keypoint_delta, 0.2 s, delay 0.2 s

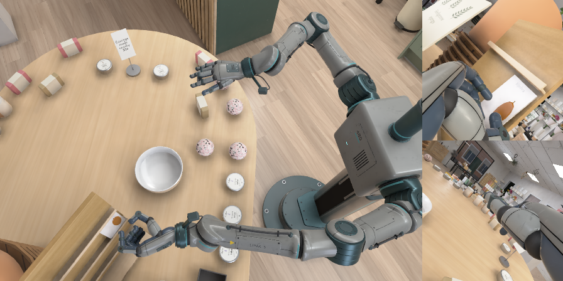R -1 859 596, -50 87 -3, -87 -50 -6, 0, tips 65 96 80, 23 118 112, 4 93 116, -14 119 113, -35 108 94. L -221 787 133, -85 0 53, 53 14 84, 8, tips 17 -29 104, 18 -66 105, 6 -36 87, -9 -31 78, -19 -32 71. Camera 1037, 0 90 43, 100 0 0

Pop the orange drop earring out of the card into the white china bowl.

R500500500t500500500i500500500m500500500l500500500 L483501510497499497502500504t500500500i500500500m500500500r501500500l501500500
